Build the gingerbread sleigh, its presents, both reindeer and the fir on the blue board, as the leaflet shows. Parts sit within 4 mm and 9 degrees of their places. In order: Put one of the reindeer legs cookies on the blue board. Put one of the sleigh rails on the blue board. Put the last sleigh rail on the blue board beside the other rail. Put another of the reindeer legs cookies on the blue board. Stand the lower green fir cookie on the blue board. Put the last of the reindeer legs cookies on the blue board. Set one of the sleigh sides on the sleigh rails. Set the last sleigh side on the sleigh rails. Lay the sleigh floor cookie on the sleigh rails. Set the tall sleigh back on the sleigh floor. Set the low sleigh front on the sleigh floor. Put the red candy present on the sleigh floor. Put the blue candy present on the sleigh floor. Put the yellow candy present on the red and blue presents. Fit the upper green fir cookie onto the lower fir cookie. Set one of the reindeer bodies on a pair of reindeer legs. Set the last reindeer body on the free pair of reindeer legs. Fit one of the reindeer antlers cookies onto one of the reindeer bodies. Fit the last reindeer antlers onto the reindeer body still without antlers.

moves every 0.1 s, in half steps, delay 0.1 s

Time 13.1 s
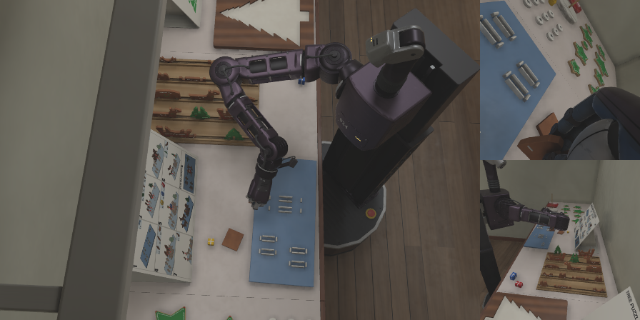C568 R509849354473596499488495401003t513531604i519547605m505548604r491536547l482535543e486796438

R545532396497502500500t502513496i499492497m500495498e528536389
R538536411e531532410
R527538439t502511496i498493498
R515532468t502510497i499494498m500496498
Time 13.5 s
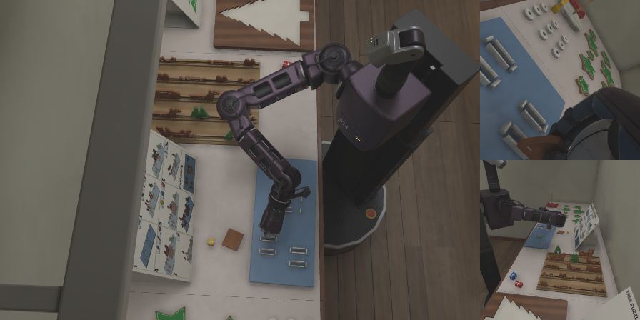C568 R518855334473596498487495401003t513531604i520547605m505548604r491536547l482535543e491803414

R505516488t502507497i499494498m500497498
Rt501506498i499495498m500498499
Rt501505498i499496498
R503500500500502500500t501506498r500500501l500500501
